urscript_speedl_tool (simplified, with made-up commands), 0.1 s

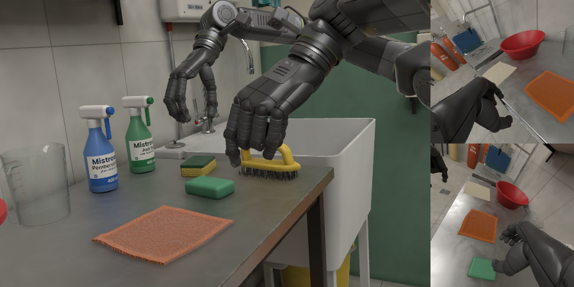R -47 122 881, 7 99 -15, -80 -4 -60, 47, tips 15 16 124, 21 78 126, 4 79 125, -12 78 122, -27 80 109. L 38 143 579, -22 95 20, 80 6 60, 27, tips 15 -17 124, 15 -75 125, 6 -43 74, -10 -40 67, -21 -39 59. Camera 301, -2 21 98, 100 10 0

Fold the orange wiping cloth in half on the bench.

right: speedl(in_tool([-0.008, 0.164, 0.084, 0.02, 0.15, -0.40]), a=5)
right: rq_move(141)
right: set_thumb([0.000, 0.000, 0.000])
right: set_index([0.000, 0.017, 0.000])
right: set_middle([0.000, 0.035, 0.000])
right: set_ring([0.000, 0.000, 0.000])
right: set_little([0.000, 0.000, 0.000])
left: speedl(in_tool([0.113, -0.008, 0.119, 0.19, 0.33, -0.38]), a=5)
left: rq_move(196)
left: set_thumb([0.000, -0.064, -0.010])
left: set_index([0.001, 0.062, -0.010])
left: set_middle([0.000, 0.001, -0.010])
left: set_ring([0.002, 0.002, -0.024])
left: set_little([0.000, 0.000, 0.000])
